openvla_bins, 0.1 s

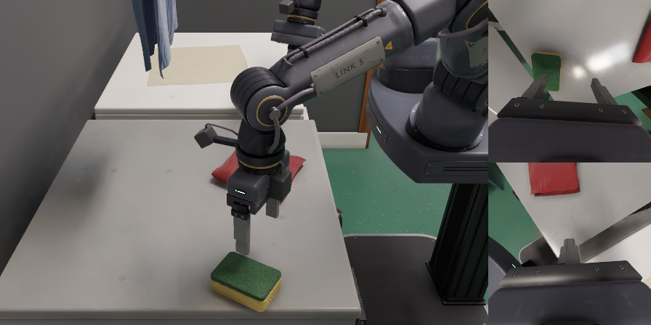R 105 -199 1146, -19 96 20, -89 -25 38, 0. L 22 101 773, 0 83 55, 49 -48 73, 88. Camera 590, 0 -83 -55

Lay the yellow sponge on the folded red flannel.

128 128 128 128 128 128 0 124 138 121 128 128 128 203
